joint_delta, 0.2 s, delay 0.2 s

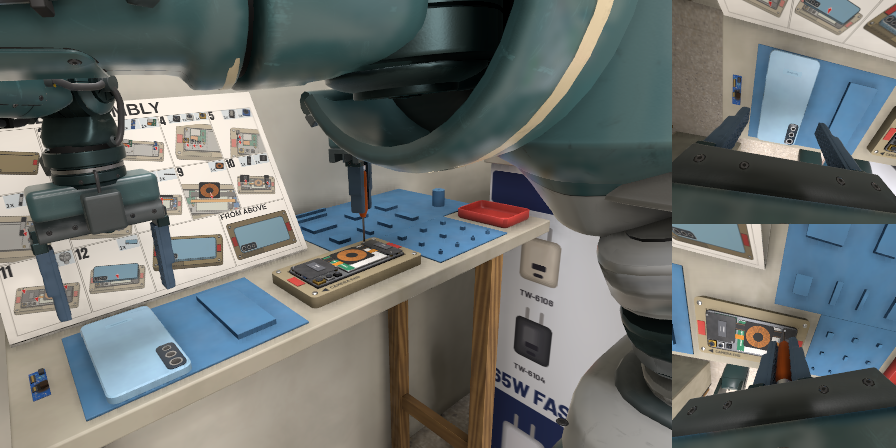R joints 85 21 -88 106 -94 92 -121, 390 -21 87, 0 0 -100, 45 -89 0, 15. L joints 86 79 -92 122 -94 86 43, 362 341 74, 0 0 -100, 1 -100 0, 92. Torso joints 380. Base. Camera -116 395 271, 77 -56 -31, -60 -80 -6

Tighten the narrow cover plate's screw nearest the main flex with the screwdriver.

R498502498499497498487485
